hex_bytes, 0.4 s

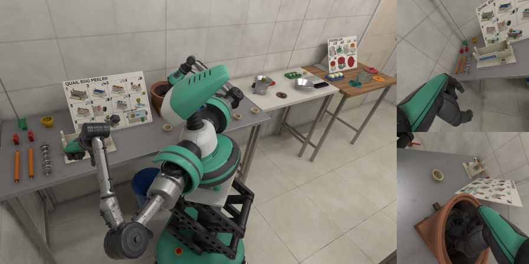R -82 787 1351, -12 95 28, -75 10 -65, 18, tips 15 23 124, 15 67 125, 7 45 63, -10 42 56, -22 42 51. L -351 684 634, 0 100 0, 89 0 -45, 30, tips 15 -16 124, 15 -77 126, 7 -44 74, -10 -40 66, -21 -39 59. Base. Camera 920, 5 63 77, 100 -9 0

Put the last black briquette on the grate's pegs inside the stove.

83680C8BD84881B8A7F7D800800800800800800800800800800800800800800800800800800800800800B02800800800800800800800800800800800800800800800800800800
